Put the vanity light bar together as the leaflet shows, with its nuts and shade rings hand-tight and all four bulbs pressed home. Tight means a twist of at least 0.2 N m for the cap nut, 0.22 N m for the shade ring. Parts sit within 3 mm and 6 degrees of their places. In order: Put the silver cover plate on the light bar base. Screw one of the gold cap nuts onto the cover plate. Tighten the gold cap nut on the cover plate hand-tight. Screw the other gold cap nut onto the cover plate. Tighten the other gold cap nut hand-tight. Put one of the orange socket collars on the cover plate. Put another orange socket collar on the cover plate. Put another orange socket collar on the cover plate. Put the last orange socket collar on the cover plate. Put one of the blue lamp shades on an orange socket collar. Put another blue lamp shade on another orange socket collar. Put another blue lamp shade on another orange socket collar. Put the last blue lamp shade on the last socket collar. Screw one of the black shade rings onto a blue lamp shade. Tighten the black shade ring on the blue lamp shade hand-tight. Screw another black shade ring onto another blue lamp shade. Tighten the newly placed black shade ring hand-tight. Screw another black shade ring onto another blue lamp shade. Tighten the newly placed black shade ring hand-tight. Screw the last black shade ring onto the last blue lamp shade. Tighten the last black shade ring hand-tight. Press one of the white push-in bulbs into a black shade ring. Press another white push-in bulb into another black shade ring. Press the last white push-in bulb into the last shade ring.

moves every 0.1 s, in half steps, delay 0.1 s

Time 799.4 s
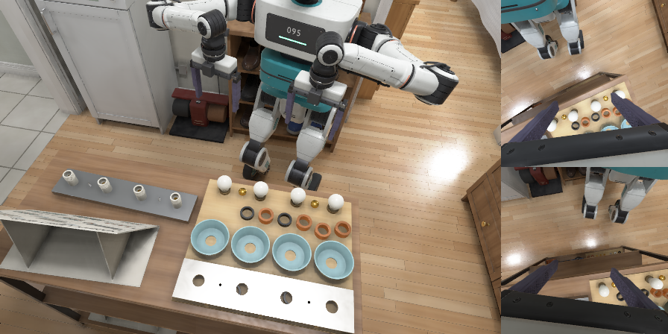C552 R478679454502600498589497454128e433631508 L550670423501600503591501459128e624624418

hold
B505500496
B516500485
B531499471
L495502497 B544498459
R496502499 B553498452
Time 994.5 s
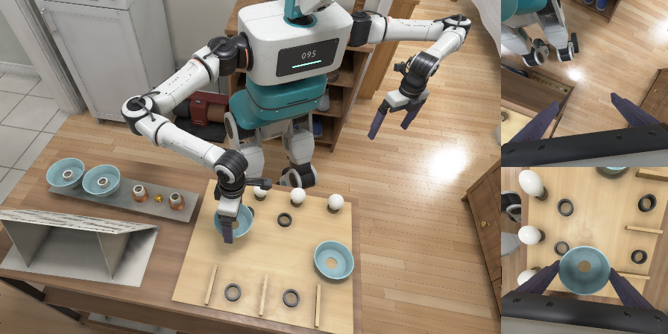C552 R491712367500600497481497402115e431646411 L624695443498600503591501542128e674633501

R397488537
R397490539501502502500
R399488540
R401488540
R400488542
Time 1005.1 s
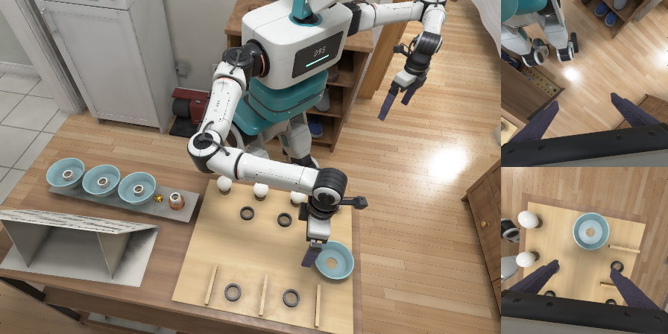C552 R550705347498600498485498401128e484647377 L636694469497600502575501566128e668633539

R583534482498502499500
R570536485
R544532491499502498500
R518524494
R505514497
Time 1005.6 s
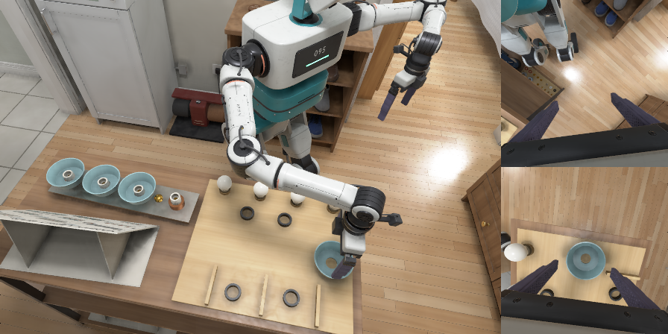C552 R570714343498600498483498401128e505650376 L636695469497600502575501566128e668634539

R501506498498500499500
R500500500
hold
R500500500
hold
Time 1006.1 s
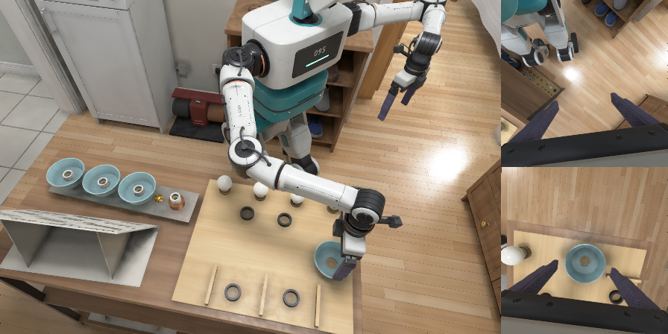C552 R570716342499600497483497402128e505651376 L636695469497600502575501566128e668634539

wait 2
R498522499
R497544497
R497552497
R501548498
R500534500
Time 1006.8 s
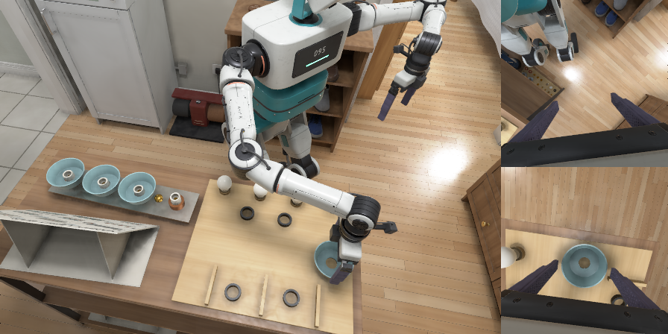C552 R570724342499600498483497402128e505654377 L636695469497600502575501566128e668634539

R500520500500500500460
R500508500500500500460
R502504501500500500460
hold
R500500500
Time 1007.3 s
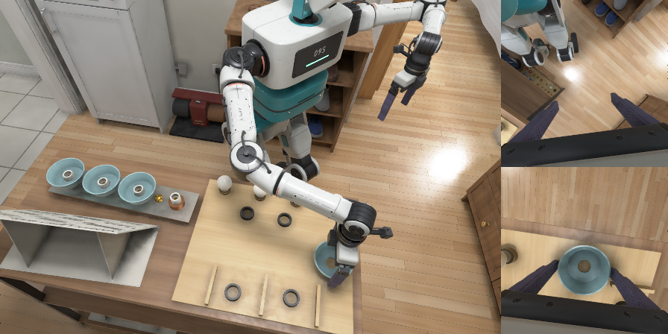C552 R570729342499600498483498402122e506656377 L636695469497600502575501566128e668634539

R500498500498500499460
R500498500498500499490
R500500500500500500490
R500500500500500500490
R500500500
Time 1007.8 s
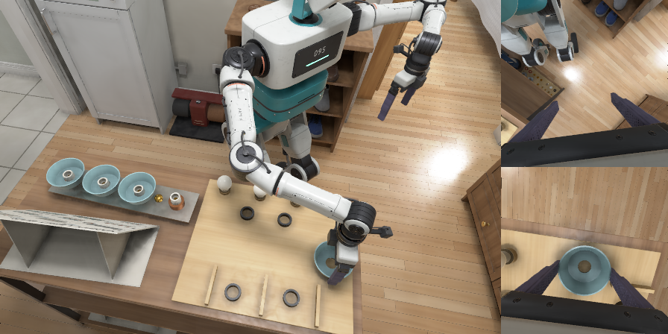C552 R570729342499600497482497402115e505656377 L636695469497600502575501566128e668634539

hold
hold
hold
R489484503
R475468510
R445464519
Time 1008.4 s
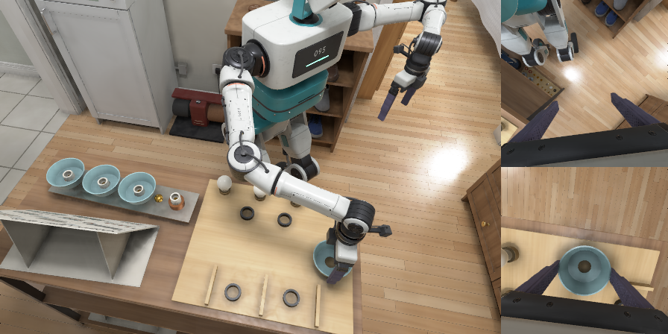C552 R567726343499600497483496402115e501655377 L636695469497600502575501566128e668634539

R418468528
R404474535
R401476540504502501500
R401478540
R399480540
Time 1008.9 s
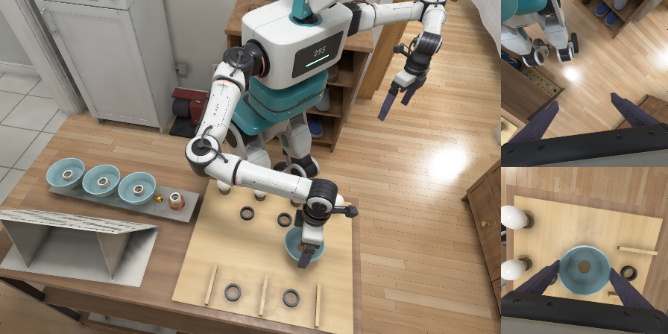C552 R542718352499600496482496402115e473652380 L636695469497600502575501566128e668634539

R397482539
R399484540
R401486538502502501500
R402488536
R399486538
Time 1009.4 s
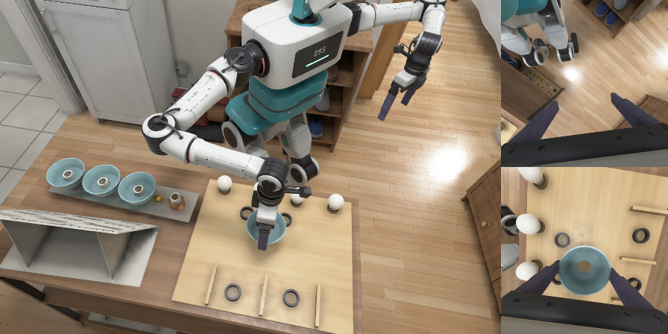C552 R514714363499600497481496402115e447644394 L636695469497600502575501566128e668634539

R399486540
R399486540
R401488540502502501500
R401488540e447466594
R399486538
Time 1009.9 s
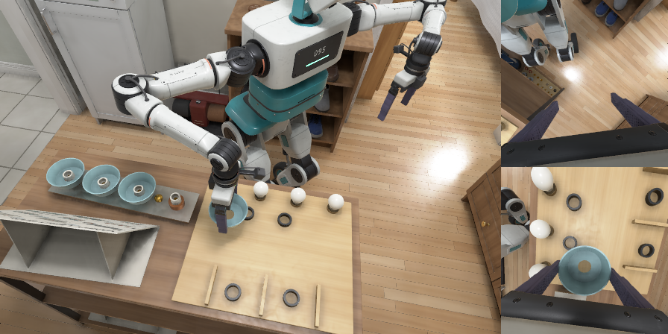C552 R486710374499600497480497402115e427632418 L636694469497600502575501566128e668633539

R398488535
R399490538501502502500
R401492540
R405494539
R417498534e494492577
